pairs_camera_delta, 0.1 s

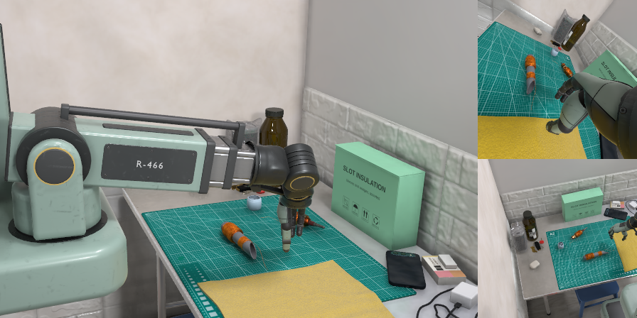R 104 172 1306, -2 95 32, 10 -32 94, 54, tips 15 12 124, 21 82 126, 4 81 125, -12 82 122. Camera 661, 2 -95 -32

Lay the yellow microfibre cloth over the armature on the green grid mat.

position x=+13 y=+31 z=-26 rotation rx=+0.0 ry=-1.4 rz=-0.5 grip=+1 thumb thumb_x=+0 thumb_y=+0 thumb_z=+0 index index_x=+0 index_y=+0 index_z=+0 ring ring_x=+0 ring_y=+0 ring_z=+0
